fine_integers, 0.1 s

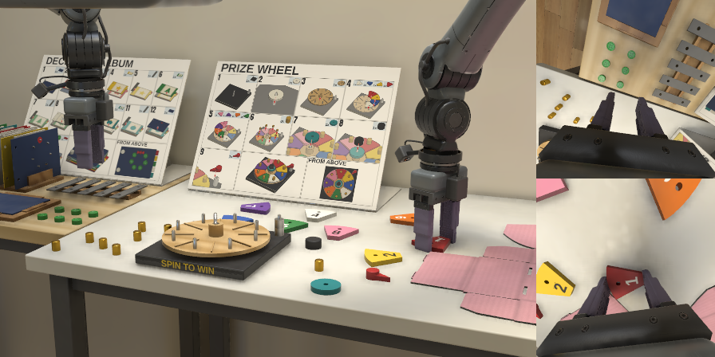R 443 -325 12, 0 0 -100, 91 -42 0, 57. L 379 322 109, 0 0 -100, 99 17 0, 38. Base. Camera -765 -542 421, 89 39 -24, 40 -92 -1
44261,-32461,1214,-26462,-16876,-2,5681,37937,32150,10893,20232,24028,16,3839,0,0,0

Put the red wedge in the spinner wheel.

44094,-32140,2014,-26824,-16295,-3,4682,37936,32145,10894,20263,24011,46,3839,-10,5,0
